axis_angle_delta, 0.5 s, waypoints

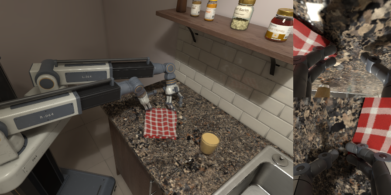R 512 359 26, 21 46 -87, 43 -84 -34, 12, tips 0 -15 145, 12 14 147, -12 15 147. L 680 373 23, 30 -34 -89, 70 71 -4, 41, tips 0 40 145, 12 -18 145, -12 -17 146. Camera 646 -485 744, -14 78 -61, 98 19 2

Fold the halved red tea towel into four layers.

right position: 0.1 -0.1 0.4; gripper: 1.3; thumb: 0.0 0.0 0.0; index: 0.0 0.0 0.0; middle: 0.0 0.2 0.0
left position: 0.0 -0.1 0.8; rotation: 0.38 -0.93 0.00 0.1; gripper: 4.1; thumb: 0.0 0.0 0.0; index: 0.0 0.0 0.1; middle: 0.0 0.0 0.1
